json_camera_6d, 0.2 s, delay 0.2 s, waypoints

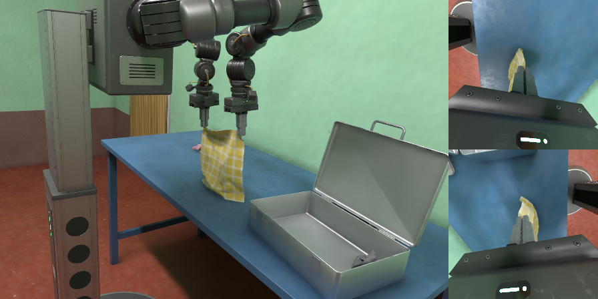R 59 -60 1165, 2 96 26, -82 17 -55, 2. L -80 -103 1353, -2 95 32, 82 -17 55, 2. Base. Camera 541, 8 -95 -29
{"right": {"position": [0.059, -0.060, 1.165], "rotation": [0.571, 0.202, -0.796, -0.821, 0.168, -0.546], "gripper": 0.002}, "left": {"position": [-0.080, -0.103, 1.353], "rotation": [-0.577, -0.276, 0.769, 0.816, -0.171, 0.551], "gripper": 0.002}, "base": [0.000, 0.000, 0.000]}

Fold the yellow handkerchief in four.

{"right": {"position": [0.068, -0.050, 1.175], "rotation": [0.571, 0.265, -0.777, -0.821, 0.181, -0.542], "gripper": 0.000}, "left": {"position": [-0.072, -0.093, 1.362], "rotation": [-0.596, -0.271, 0.756, 0.803, -0.182, 0.567], "gripper": 0.005}, "base": [0.000, 0.000, 0.000]}
